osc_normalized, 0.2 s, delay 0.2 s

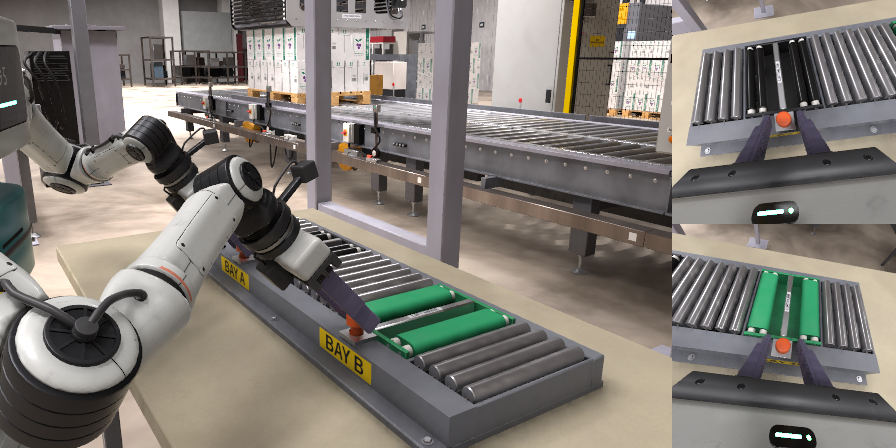R 561 -44 75, 63 23 -74, 35 -94 1, 48. L 427 313 72, 57 21 -80, 35 -94 0, 48. Base. Camera 382 -783 413, 19 94 -27, 98 -20 0

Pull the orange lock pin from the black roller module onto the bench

[0.001, 0.001, -0.003, 0.000, 0.000, 0.000, 0.25, 0.000, 0.000, 0.000, 0.000, 0.000, 0.000, 0.25, 0.000, 0.000, 0.000]
